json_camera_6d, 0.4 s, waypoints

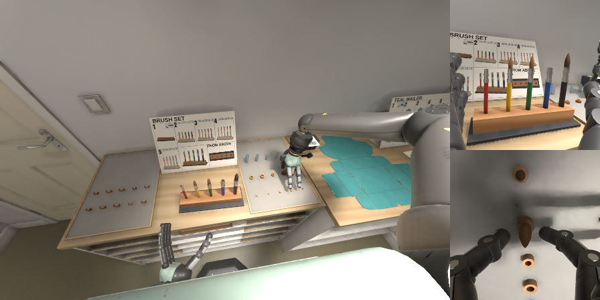R 317 107 792, 0 66 75, 15 74 -66, 31, tips 0 -25 145, 23 102 129, 0 23 146, -23 102 129. L -124 268 482, 19 -90 39, 98 15 -14, 126, tips 0 76 145, 23 -74 147, 0 -74 147, -23 -74 147. Base. Head -8 48. Camera 702, 0 -67 -74
{"right": {"position": [0.317, 0.107, 0.792], "rotation": [0.989, -0.115, 0.096, 0.150, 0.739, -0.657], "gripper": 0.031, "thumb": [0.000, -0.025, 0.145], "index": [0.023, 0.102, 0.129], "middle": [0.000, 0.023, 0.146], "ring": [-0.023, 0.102, 0.129]}, "left": {"position": [-0.124, 0.268, 0.482], "rotation": [-0.065, -0.409, -0.910, 0.980, 0.146, -0.136], "gripper": 0.126, "thumb": [0.000, 0.076, 0.145], "index": [0.023, -0.074, 0.147], "middle": [0.000, -0.074, 0.147], "ring": [-0.023, -0.074, 0.147]}, "base": [0.000, 0.000, 0.000], "head": [-0.140, 0.839]}

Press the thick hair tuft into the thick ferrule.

{"right": {"position": [0.317, 0.107, 0.792], "rotation": [0.989, -0.115, 0.096, 0.150, 0.739, -0.657], "gripper": 0.021, "thumb": [0.000, -0.020, 0.145], "index": [0.023, 0.102, 0.130], "middle": [0.000, 0.018, 0.146], "ring": [-0.023, 0.102, 0.129]}, "left": {"position": [-0.124, 0.268, 0.482], "rotation": [-0.065, -0.409, -0.910, 0.980, 0.146, -0.136], "gripper": 0.126, "thumb": [0.000, 0.076, 0.145], "index": [0.023, -0.074, 0.147], "middle": [0.000, -0.073, 0.147], "ring": [-0.023, -0.073, 0.147]}, "base": [0.000, 0.000, 0.000], "head": [-0.140, 0.839]}
